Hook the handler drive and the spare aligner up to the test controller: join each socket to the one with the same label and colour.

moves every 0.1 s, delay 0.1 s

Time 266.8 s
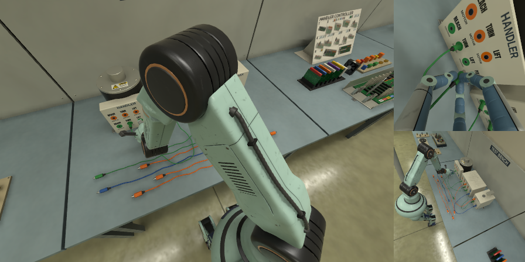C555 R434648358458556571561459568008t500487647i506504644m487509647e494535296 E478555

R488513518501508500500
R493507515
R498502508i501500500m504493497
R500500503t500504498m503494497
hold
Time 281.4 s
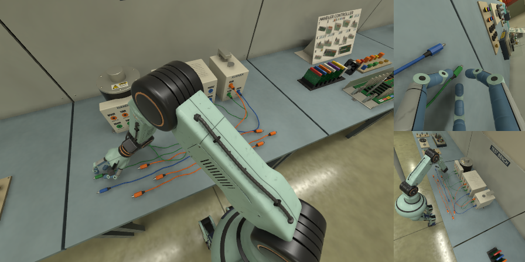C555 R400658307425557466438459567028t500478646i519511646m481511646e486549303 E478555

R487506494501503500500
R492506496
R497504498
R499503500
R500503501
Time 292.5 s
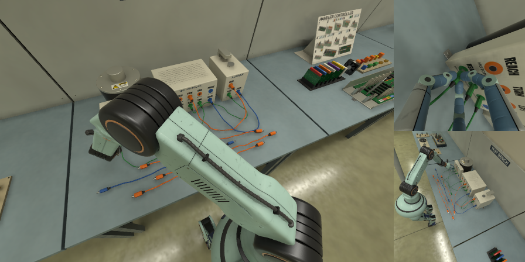C555 R404652357471561573569460561011t500486646i510505644m487507646e478549291 E478555

R499499502t500509496i493496496m511493494
Rt500510495i491495495m513492493
hold
Ri496498498m512491493
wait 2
R500501502t500510495i494497497m514489491
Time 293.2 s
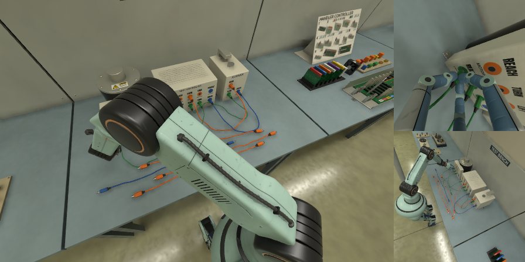C555 R404651357471561573569460561006t500487645i505503642m488508646e478549291 E478555

R499501503t500511495
hold
R499501503
R499501503
R499501504
R499501504
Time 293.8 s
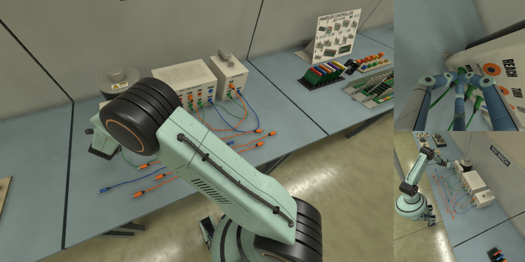C555 R404651358471561573569460561005t500487646i504502642m488507646e478549291 E478555

R498501505
hold
R498502506
hold
R498502507t500512494i496499498
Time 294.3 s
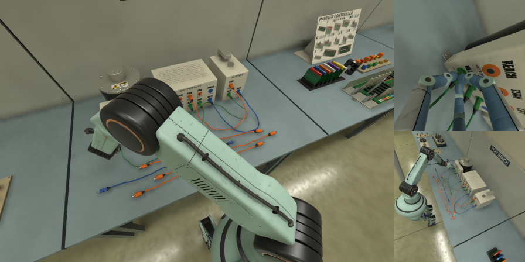C555 R403651359471561573569460561005t500487646i504502641m487507645e477550292 E478555

hold
R499501501
R500501501
hold
hold
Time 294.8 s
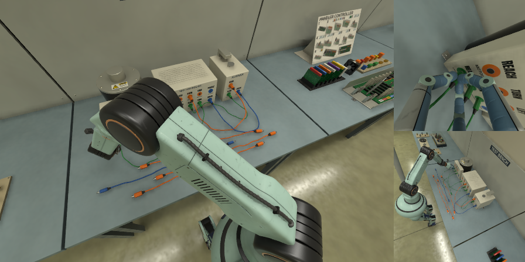C555 R404651358471561573569460561005t500487646i504502641m488507645e478549291 E478555

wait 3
R500502502
R500503502i497499499m515489491
hold
R500503502
hold
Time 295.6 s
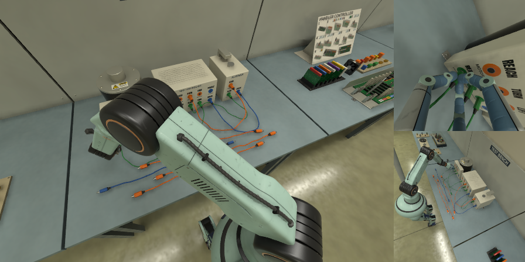C555 R404651358471561573569460561005t500487646i504502642m488507646e478550291 E478555

R499503503
R499503504
R499503504
R499503505
R498503506
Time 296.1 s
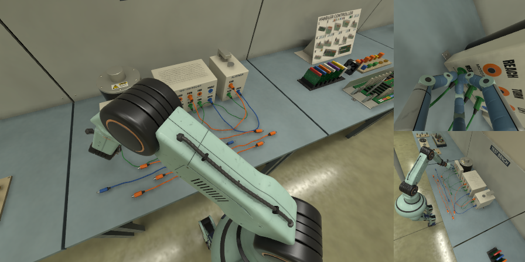C555 R404652359471561573569460561005t500487646i504502642m487507646e477550292 E478555

R498503506
R498503506t499512493i498500499m515489490
R498502507
R498502506
R498502505
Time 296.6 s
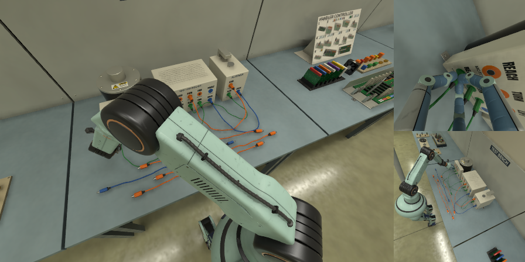C555 R403652360471561573569460561005t500487645i504502641m488507645e477550292 E478555

R498502506
hold
Rt499512494i499500501
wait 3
R500501502
R501501498t499509495i498499499m512492493
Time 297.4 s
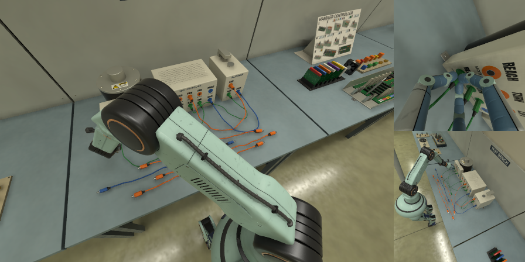C555 R403652360471561573569460561006t500487645i505503642m488507645e477550292 E478555

R501501498t500503498i499500499m504497498
R501501498t500499500i500500499m499500500
R501500498t500497500i502501500m497501500
R501500497t500495500i505503500m495501500
R503500492t500493500i510505502m494502500
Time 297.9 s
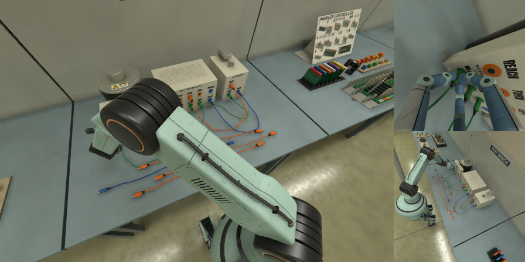C555 R404652359471561573569460561010t500484645i506504642m486509646e478550291 E478555

R505500489t500494501i510506503m494502501
R504499492t500497501i509505503m497502501
Ri506503503m499501501
hold
Ri502501501
